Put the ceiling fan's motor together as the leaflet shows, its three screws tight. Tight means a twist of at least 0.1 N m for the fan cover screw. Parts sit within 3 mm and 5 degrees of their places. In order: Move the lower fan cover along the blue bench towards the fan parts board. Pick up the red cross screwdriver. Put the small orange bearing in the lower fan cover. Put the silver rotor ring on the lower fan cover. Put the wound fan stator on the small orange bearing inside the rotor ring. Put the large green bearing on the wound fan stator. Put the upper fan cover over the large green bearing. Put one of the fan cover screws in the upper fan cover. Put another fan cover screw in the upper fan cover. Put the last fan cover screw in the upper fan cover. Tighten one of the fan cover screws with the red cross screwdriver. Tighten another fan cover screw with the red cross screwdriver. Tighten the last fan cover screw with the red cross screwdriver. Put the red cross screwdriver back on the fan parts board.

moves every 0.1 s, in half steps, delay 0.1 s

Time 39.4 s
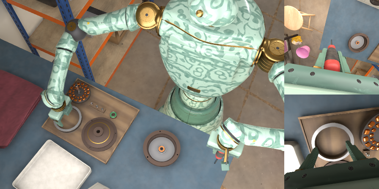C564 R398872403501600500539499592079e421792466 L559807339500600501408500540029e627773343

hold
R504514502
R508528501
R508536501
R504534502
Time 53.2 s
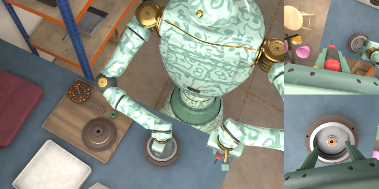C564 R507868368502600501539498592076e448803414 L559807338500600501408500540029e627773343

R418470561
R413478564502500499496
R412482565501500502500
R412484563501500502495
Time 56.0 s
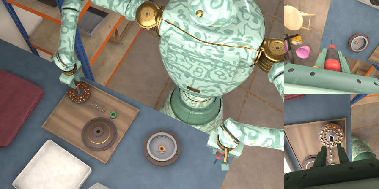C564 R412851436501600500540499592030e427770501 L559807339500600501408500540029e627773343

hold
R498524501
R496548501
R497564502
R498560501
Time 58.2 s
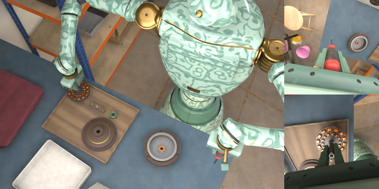C564 R411860436501600501540499592014e425772498 L559807338500600501408500540029e627773343

R571452451
R588478437
R595492430
R592494432
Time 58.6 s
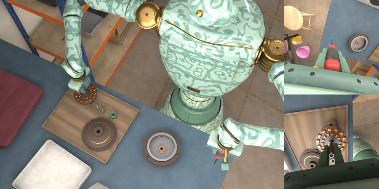C564 R426853425501600501540499592014e423776491 L559807339500600501408500540029e627773343

R591492435
R592490437e486532423
R591490435e490528415
R590488436499498498500e495528405
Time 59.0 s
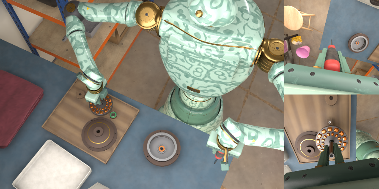C564 R445853411501600501540499592014e420784474 L559807339500600501408500540029e627773343

R594490438498498497500e501528403
R593490441e510526399
R592488439e518522395
R591488438e527518391
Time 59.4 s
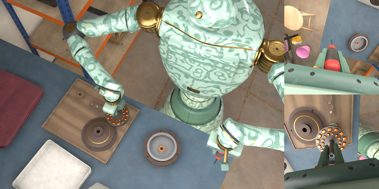C564 R464853398501600500539499592014e422790453 L559807338500600501408500540029e627773343

R591492438e536516392
R590494436e542512394
R591492438e549508397
R589488439e557504401
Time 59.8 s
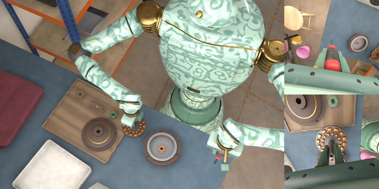C564 R485853383502600500539499592014e431794431 L559807338500600501408500540029e627773343

R591484438e564500406
R588488440e568498415
R578496447e565502430
R563506457e558510448
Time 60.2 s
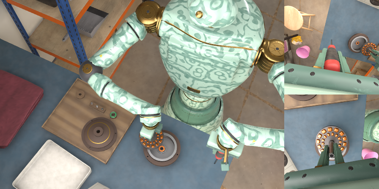C564 R501853371502600500539499592014e445794413 L559807338500600501408500540029e627773343

R536520475e539518472
R513526490e520520493
R500518500e506512501
Re502502499
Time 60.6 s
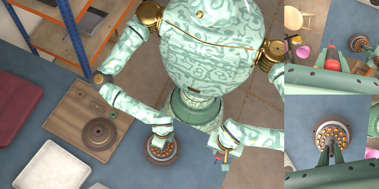C564 R508859366502600500539499592014e450799410 L559807338500600501408500540029e627773343

hold
hold
R501498504
R502504506
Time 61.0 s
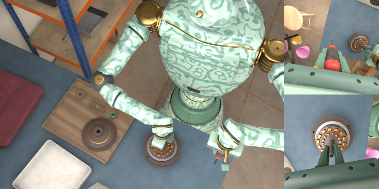C564 R508859366502600500539499592014e450799410 L559807338500600501408500540029e627773343

R502504506
R500498503
R501504502
R500514503
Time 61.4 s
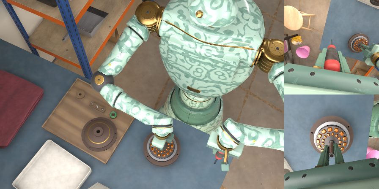C564 R508861367502600500539499592014e450801411 L559807338500600501408500540029e627773343

R500520503501500502500
R501518502
R501508502
hold
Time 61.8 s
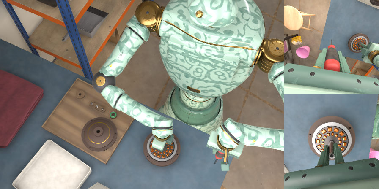C564 R508867367501600500539499592014e451803411 L559807338500600501408500540029e627773343

hold
hold
R500504503500500500518
hold
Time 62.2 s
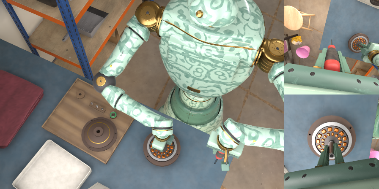C564 R508867367502600500539499592016e451804411 L559807338500600501408500540029e627773343

hold
R500500500
R500480500
R501446502
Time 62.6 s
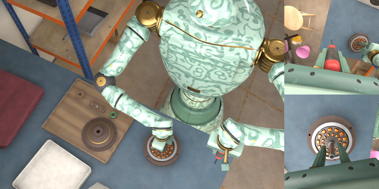C564 R508864367502600500539499592032e451803411 L559807338500600501408500540029e627773343

R498422504
R493418508
R473442521500490500505
R448482537500476500500
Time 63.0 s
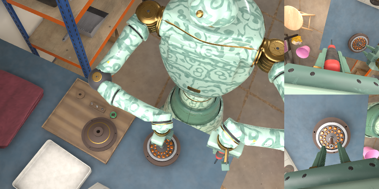C564 R504851370502600500535500594037e446793411 L559807338500600501408500540029e627773343

R429514552501466502500
R422530560503464500500
R422534563502464499500
R420534564500464500500
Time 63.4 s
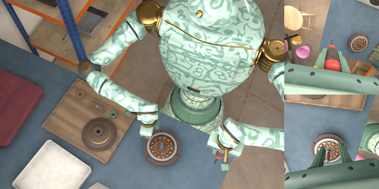C564 R490856380502600501512499599037e434797427 L559807338500600501408500540029e627773343

R418534563501464502505
R416534562501464502500
R419532559500464500500
R422532560500464500500
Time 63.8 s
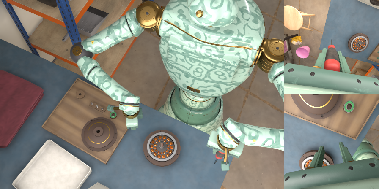C564 R472863393502600501486499599042e426798447 L559807339500600501408500540029e627773343

R422532560500464500500
R422532560498464501500
R430536554500468503500
R445542540501474502505
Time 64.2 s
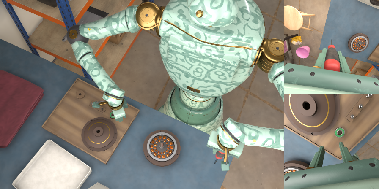C564 R456870405501600501462499592042e422795465 L559807339500600501408500540029e627773343

R464536522500484500500
R483518508500494500497
hold
hold
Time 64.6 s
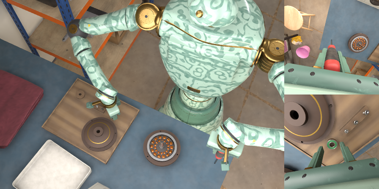C564 R451875408501600502455499589047e422795469 L559807339500600501408500540029e627773343

hold
hold
hold
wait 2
R500518503
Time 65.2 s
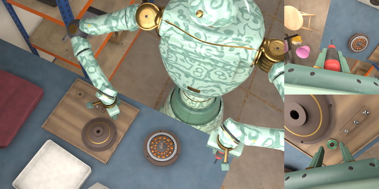C564 R452875408501600502455499589044e422795469 L559807339500600501408500540029e627773343

R500534503
R501530504
R500512503
hold
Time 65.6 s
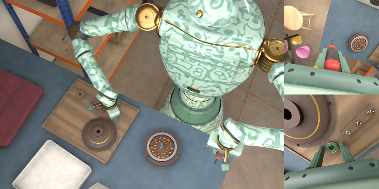C564 R451881409501600502455499589044e423798468 L559807339500600501408500540029e627773343

R501500502
R500500500500500500460
R500500500500500500460
R500500500500500500466
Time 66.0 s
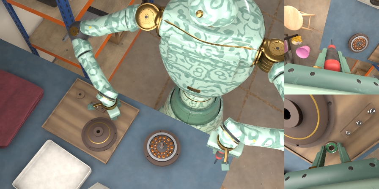C564 R451881409501600502455499589034e423798468 L559807339500600501408500540029e627773343

hold
R501498502
R501488502
R503478500
R503482500
hold
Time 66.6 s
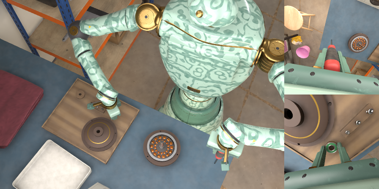C564 R452878409501600502455499589034e422797468 L559807339500600501408500540029e627773343

hold
hold
R508466494
R518436484
R541436468
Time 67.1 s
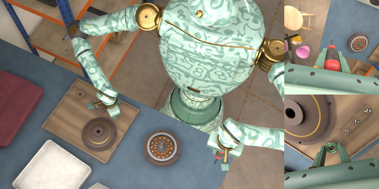C564 R453871407501600501455499589034e422795468 L559807339500600501408500540029e627773343

R565454450
R576466441
R578470440
R580470443
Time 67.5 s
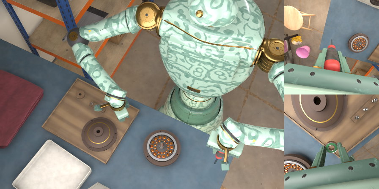C564 R466864397501600502455499589034e424798452 L559807338500600501408500540029e627773343

R583468444
R585470443
R583472441
R582472442
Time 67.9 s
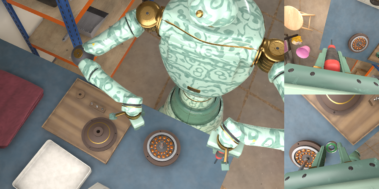C564 R485857384501600502455498589034e432799431 L559807339500600501408500540029e627773343

R581472445
R580470443
R576472444
R559492455
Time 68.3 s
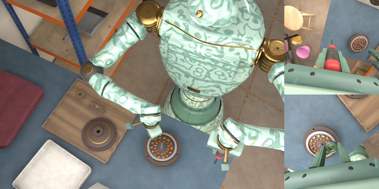C564 R500852373501600502455498589034e444796414 L559807339500600501408500540029e627773343

R538514471
R517516487
R503506498497500500500
R498500501
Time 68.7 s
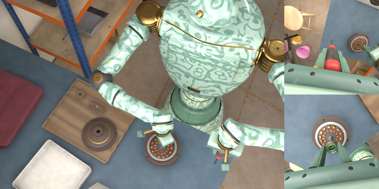C564 R507854367501600502455499589034e449797410 L559807338500600501408500540029e627773343

hold
R500500500
R502504499
R503508498
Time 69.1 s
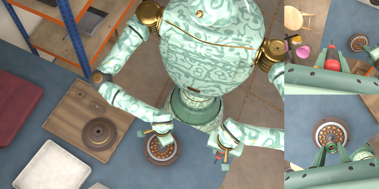C564 R507854367501600501455499589034e449798410 L559807338500600501408500540029e627773343

R503508498
R502504499
R500506500
R498510501
